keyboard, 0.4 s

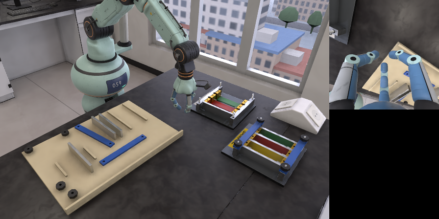R 85 618 887, 2 100 2, -68 3 -73, 26, tips 0 -21 147, 18 11 146, -18 11 147. Base. Camera 733, 0 58 82, 100 0 0

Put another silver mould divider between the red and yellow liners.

> a87 s45
